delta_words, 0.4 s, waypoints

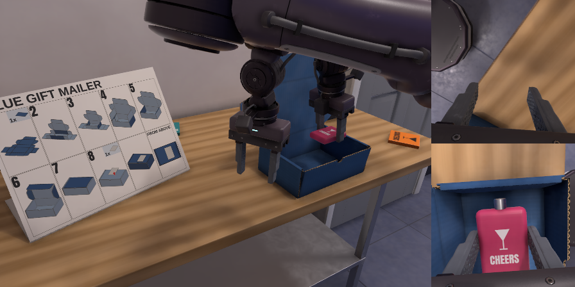R 317 391 825, 17 98 10, 53 0 -85, 57. L 87 371 590, 1 100 0, -86 0 51, 60. Base. Camera 498, 0 46 89, 100 -1 0

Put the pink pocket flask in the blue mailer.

R left 3 down 70 near 3 cw 1 close 5 L right 1 up 1 away 1 tipaway 0 B500500500
